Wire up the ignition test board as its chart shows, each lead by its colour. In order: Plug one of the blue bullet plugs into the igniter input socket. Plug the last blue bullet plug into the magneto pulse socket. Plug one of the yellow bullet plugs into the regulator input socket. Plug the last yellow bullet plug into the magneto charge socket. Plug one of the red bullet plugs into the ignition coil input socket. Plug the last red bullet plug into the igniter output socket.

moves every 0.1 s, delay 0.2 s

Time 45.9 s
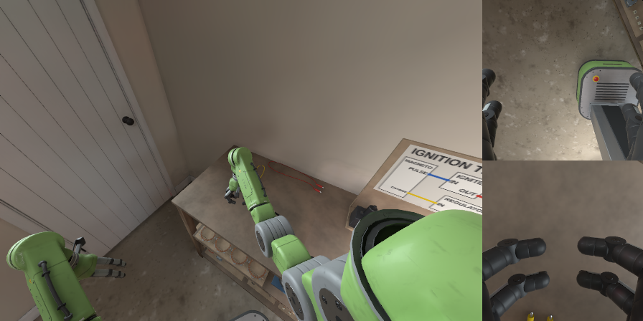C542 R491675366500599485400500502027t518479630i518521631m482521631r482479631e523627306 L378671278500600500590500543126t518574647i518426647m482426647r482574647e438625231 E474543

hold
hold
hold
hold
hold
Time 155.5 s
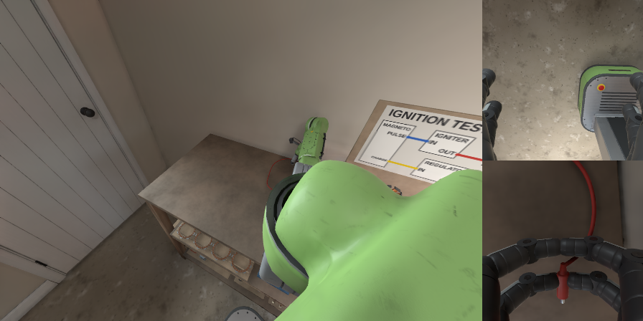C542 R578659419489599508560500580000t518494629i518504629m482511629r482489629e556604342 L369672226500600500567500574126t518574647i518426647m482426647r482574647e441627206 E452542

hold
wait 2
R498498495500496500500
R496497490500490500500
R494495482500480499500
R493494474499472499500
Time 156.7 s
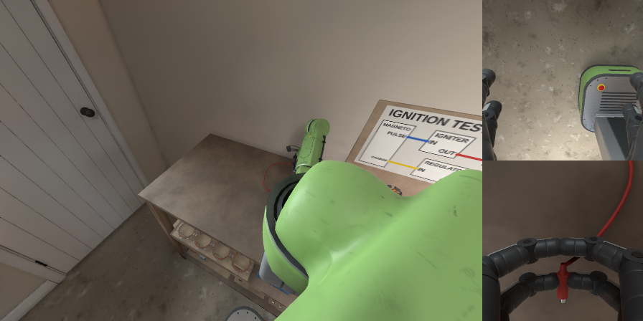C542 R573656401489599501499499600000t518494629i518504629m482511629r482489629e552611331 L369672226500600500567500574126t518574647i518426647m482426647r482574647e441627206 E452542

R488493462499460499500
R488493463499460499500
R488495464499461499500
R489496466499464499500
R491496469499467499500
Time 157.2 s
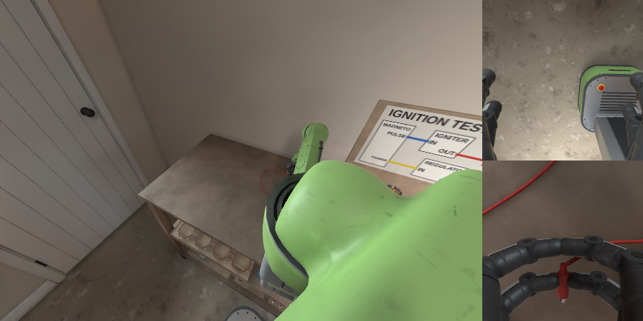C542 R568653383494600496435499576000t518494629i518504629m482511629r482489629e544610316 L369672226500600500567500574126t518574647i518426647m482426647r482574647e442627206 E452542

R494496476499475499500e490487479 Le500501500
R496497484499484500500e494491487
Re498497495
R500501497499498500500
hold
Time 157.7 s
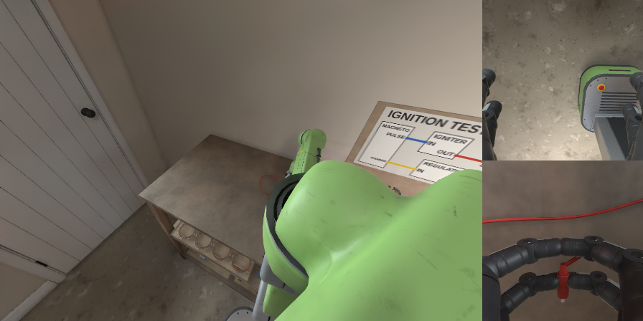C542 R565652373497600494411500546000t518494629i518504629m482511629r482489629e541608307 L369673227500600500567500574126t518574647i518426647m482426647r482574647e442628206 E452542

hold
hold
B497502496
B488509484
B476519466
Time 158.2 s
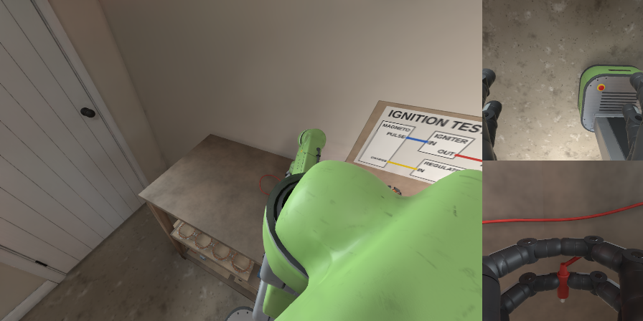C542 R565652372497600494411501546000t518494629i518504629m482511629r482489629e540608306 L369673226500600500567500574126t518574647i518426647m482426647r482574647e442628206 E452542

B466528452
B463531448
B467526456
B479517471
B491506485
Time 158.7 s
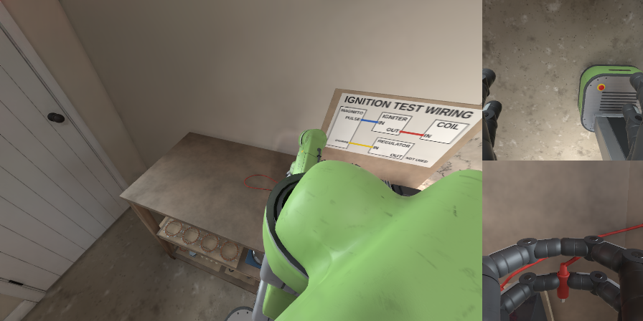C541 R565651373497600494411500546000t518494629i518504629m482511629r482489629e539608308 L369673227500600501567500574126t518574647i518426647m482426647r482574647e440629208 E452542

B494496485
B488488472
B479483455
B471480442
B465477433
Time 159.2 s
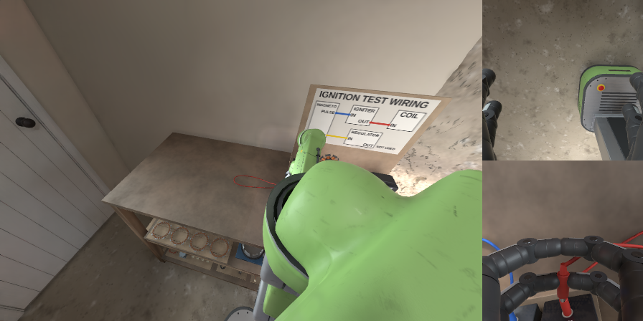C542 R566652372498600493411502546000t518494629i518504629m482511629r482489629e544607305 L371674226501600500567500574126t518574647i518426647m482426647r482574647e445628204 E452542

B464476430
B466477431
B470480438
B475483449
B483488464
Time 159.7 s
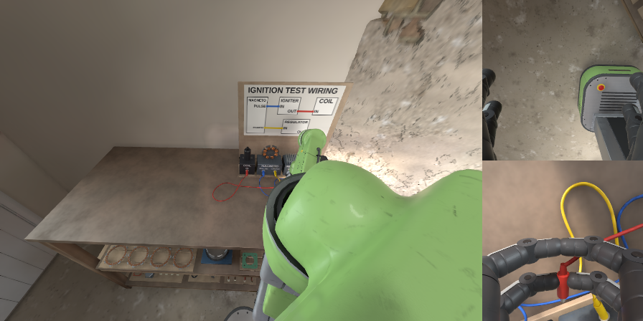C542 R564652373497600494411500546000t518494629i518504629m482511629r482489629e535608308 L368673226500600500567500574126t518574647i518426647m482426647r482574647e439628204 E452542

B491494481
hold
hold
hold
hold
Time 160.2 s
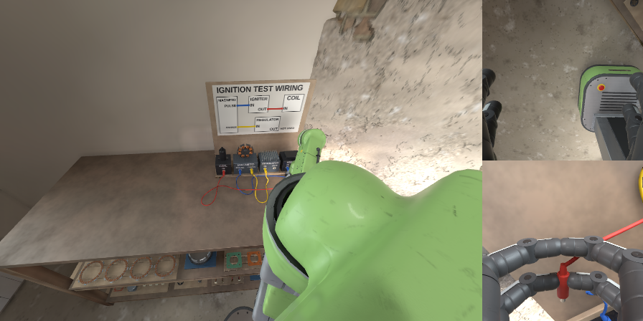C542 R564652373497600494411500546000t518494629i518504629m482511629r482489629e540608307 L369673226500600500567500574126t518574647i518426647m482426647r482574647e441629206 E452542

hold
hold
hold
hold
hold
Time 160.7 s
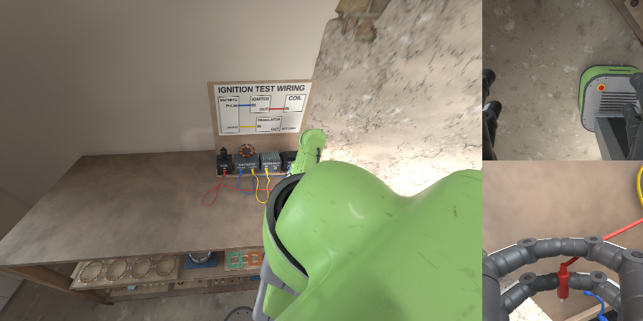C542 R565652373497600494411500546000t518494629i518504629m482511629r482489629e540608307 L369673226500600500567500574126t518574647i518426647m482426647r482574647e441628206 E452542

hold
hold
hold
R503500501500497500500
R506500504500493500500
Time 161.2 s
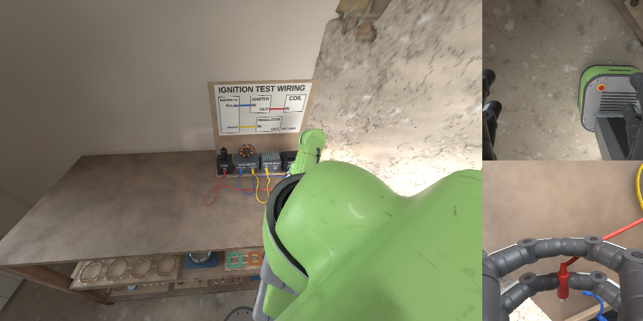C542 R565652373497600494411501546000t518494629i518504629m482511629r482489629e540608307 L369673226500600500567500574126t518574647i518426647m482426647r482574647e442628206 E452542

R513500510500486500500
R520501515500480500500
R527502520499473501500
R530503524499468501500
R526507528500472500500
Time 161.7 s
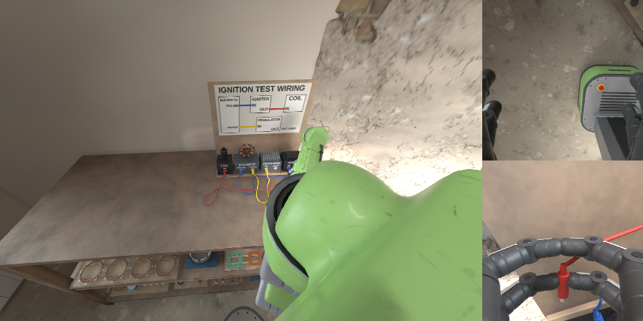C542 R573653379499600491402500519000t518494629i518504629m482511629r482489629e545605315 L369673227500600500567500574126t518574647i518426647m482426647r482574647e442628206 E452542

R519512529501480499500
R509514528501489499500
R502512524
R498507518502499500500
R499502511
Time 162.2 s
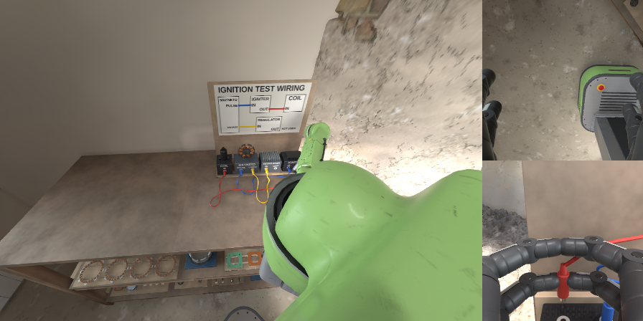C542 R581659393501599489401500488000t518494629i518504629m482511629r482489629e551602329 L369673226500600500567500574126t518574647i518426647m482426647r482574647e441628206 E452542

R500500505
R500499501
hold
hold
hold
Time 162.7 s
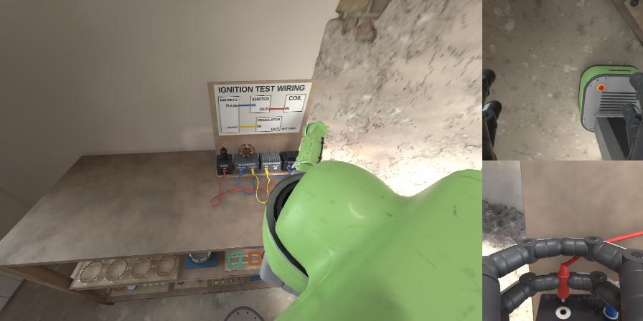C542 R580660397501600491401500488000t518494629i518504629m482511629r482489629e551602331 L369673226500600500567500574126t518574647i518426647m482426647r482574647e441628206 E452542

R500498501
R500498503
R500498505
R499498506
R499498506
R499498505
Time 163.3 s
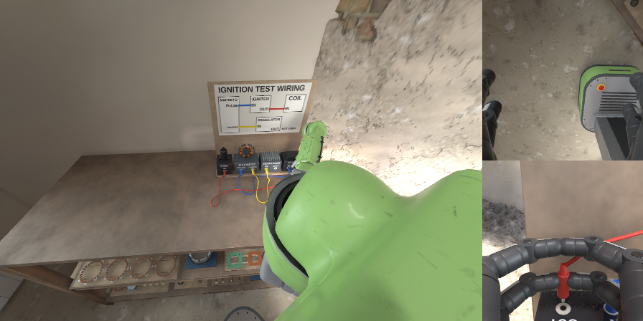C542 R580660399501600491401500488000t518494629i518504629m482511629r482489629e551601333 L369673226500600500567500574126t518574647i518426647m482426647r482574647e441628206 E452542

hold
Rm500479486
hold
hold
R500499501502500499500
R500499502503499500500
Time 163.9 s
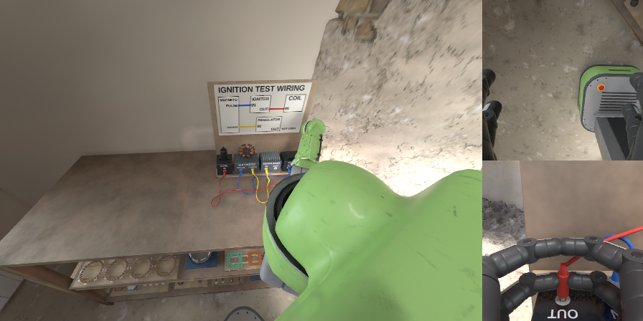C542 R580660401501600491401500488000t518494629i518504629m482511629r482489629e551600334 L369673226500600500567500574126t518574647i518426647m482426647r482574647e441628206 E452542

R500498505503499500500
R500498507
R500498508i500478484
R500498508
hold
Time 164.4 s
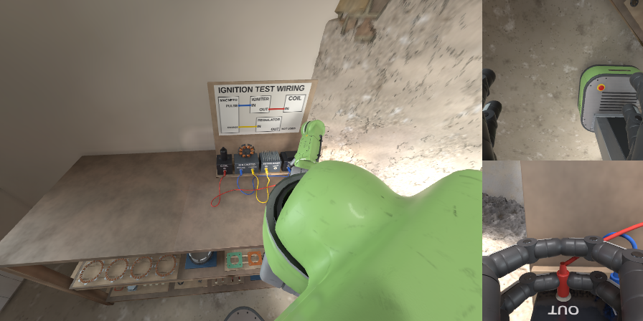C542 R580660403501600494401500487000t518494629i518504629m482511629r482489629e551601335 L369673227500600500567500574126t518574647i518426647m482426647r482574647e441628207 E452542

Rm500478486r500521486
R500498501
R500498499
R500498499m500478485
R500498499
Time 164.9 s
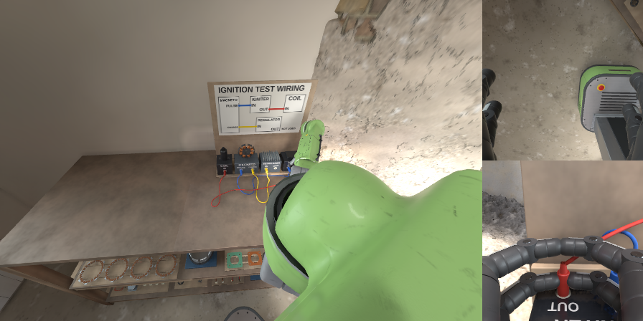C542 R580660404501600495401501487000t518494629i518504629m482511629r482489629e551601336 L369673227500600500567500574126t518574647i518426647m482426647r482574647e441628206 E452542

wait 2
Rt500512491i500481485m500481487r500519487
Rt500503497i500494494m500491494r500509494
Rt500492501i500509500m500503500r500497500
Rt500488502i500515501m500508501r500492501
R500499500m500508501r500491501
Rt500494501m500507501
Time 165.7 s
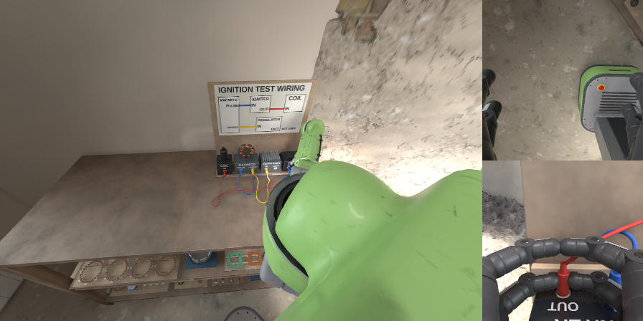C542 R580659403501600494401500487000t518490629i518507629m482512630r482488630e551601335 L369673226500600500567500574126t518574647i518426647m482426647r482574647e441628206 E452542

Rm500502501r500497501
Rr500500501
Ri500502501m500499500r500501500
hold
Ri500501501
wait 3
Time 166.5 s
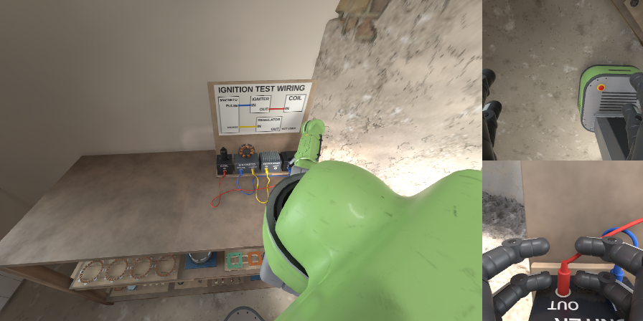C542 R580660403501600494401500487021t518482631i518519631m482519631r482481631e551601335 L369673226500600500567500574126t518574647i518426647m482426647r482574647e441628206 E452542

R500495497
R500490495
R500483488t500497500i500503500m500503500r500498500
R501477478
R503475466t500495500i500505500m500505500r500495500
R503477457t500494500i500506500m500506500r500494500
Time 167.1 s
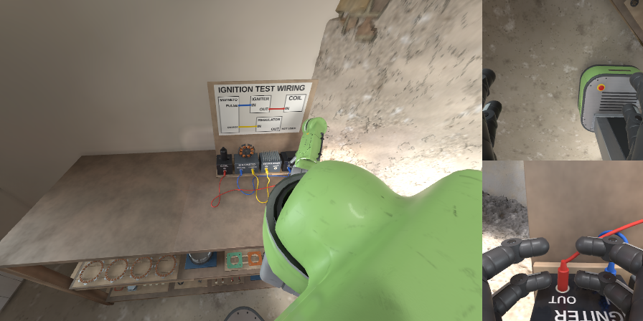C542 R580654398501600495401501487025t518479631i518521631m482520631r482480631e551600330 L369673226500600500567500574126t518574647i518426647m482426647r482574647e441628205 E452542

R503479453e493492465 Le500501500
R503481452
R503484459e495498472
R502491471e497504484
R501495485e499503493
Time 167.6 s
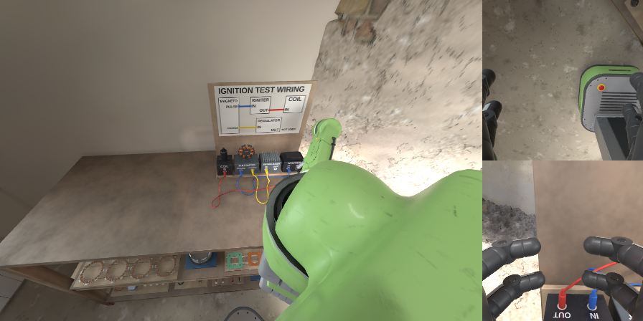C542 R582644377502600496401501487037t518473631i518526631m482526631r482474631e547599313 L369674227500600500567500574126t518574647i518426647m482426647r482574647e441630206 E452542

R501497494
hold
hold
hold
hold
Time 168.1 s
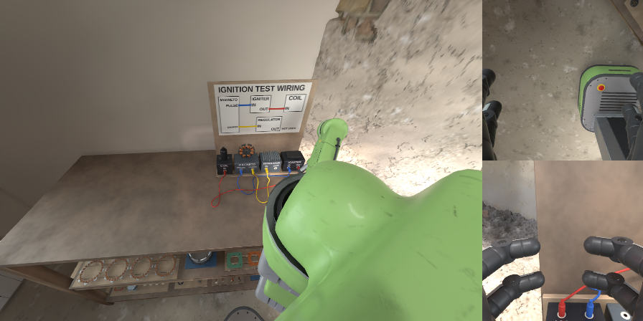C542 R582642373501600495401501487037t518473631i518527631m482526631r482474631e547599311 L369673226500600500567500574126t518574647i518426647m482426647r482574647e441629206 E452542

hold
hold
R501499498
hold
hold
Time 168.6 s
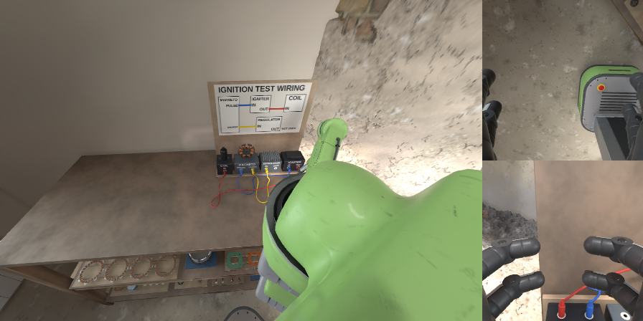C542 R582642373501600494401501487037t518473631i518527631m482526631r482474631e547599311 L369673227500600500567500574126t518574647i518426647m482426647r482574647e441629206 E452542

hold
hold
hold
hold
hold
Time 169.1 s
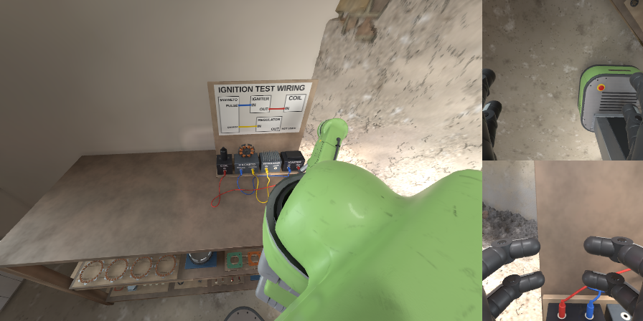C542 R582642373501600494401501487037t518473631i518527631m482526631r482474631e547599311 L369673227500600500567500574126t518574647i518426647m482426647r482574647e441629206 E452542

done
